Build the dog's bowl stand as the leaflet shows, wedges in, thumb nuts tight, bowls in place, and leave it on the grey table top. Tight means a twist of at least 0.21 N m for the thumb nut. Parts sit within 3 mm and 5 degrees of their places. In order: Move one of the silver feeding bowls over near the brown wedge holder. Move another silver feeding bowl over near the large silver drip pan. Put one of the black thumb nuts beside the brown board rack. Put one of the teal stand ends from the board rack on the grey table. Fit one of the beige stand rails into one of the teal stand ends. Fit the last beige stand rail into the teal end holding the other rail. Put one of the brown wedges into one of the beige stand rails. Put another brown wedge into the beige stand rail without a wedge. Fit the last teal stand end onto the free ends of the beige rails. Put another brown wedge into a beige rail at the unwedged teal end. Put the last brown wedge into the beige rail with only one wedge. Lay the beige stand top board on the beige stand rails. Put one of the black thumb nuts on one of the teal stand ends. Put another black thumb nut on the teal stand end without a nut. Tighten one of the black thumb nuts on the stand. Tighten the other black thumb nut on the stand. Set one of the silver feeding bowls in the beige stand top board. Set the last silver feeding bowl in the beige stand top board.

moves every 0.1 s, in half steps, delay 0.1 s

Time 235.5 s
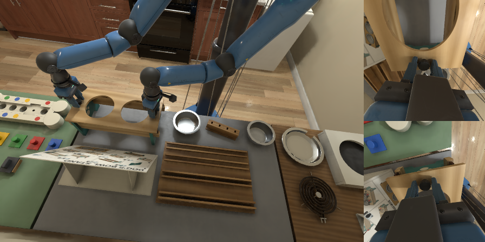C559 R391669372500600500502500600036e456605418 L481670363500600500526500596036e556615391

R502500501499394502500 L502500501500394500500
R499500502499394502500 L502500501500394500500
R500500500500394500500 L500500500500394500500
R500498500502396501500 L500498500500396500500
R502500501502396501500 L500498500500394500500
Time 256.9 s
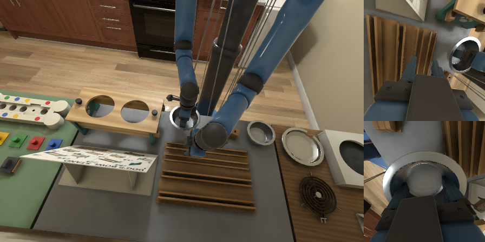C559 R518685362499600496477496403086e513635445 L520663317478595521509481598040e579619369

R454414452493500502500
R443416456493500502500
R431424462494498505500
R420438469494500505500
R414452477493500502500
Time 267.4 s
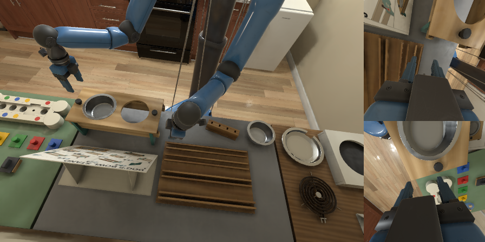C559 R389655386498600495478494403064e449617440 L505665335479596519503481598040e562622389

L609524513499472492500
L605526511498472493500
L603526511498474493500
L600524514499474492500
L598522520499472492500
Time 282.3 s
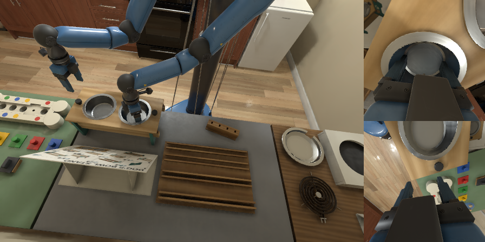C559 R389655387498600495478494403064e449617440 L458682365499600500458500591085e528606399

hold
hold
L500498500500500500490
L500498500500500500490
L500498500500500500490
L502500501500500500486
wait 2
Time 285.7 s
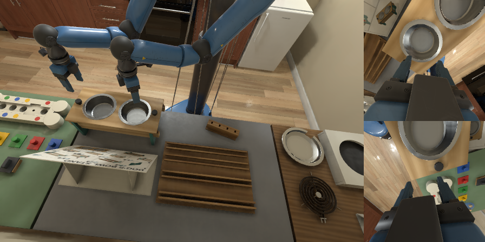C559 R389655387498600495478494403064e449617440 L460648370499600500458500591064e530610402

done
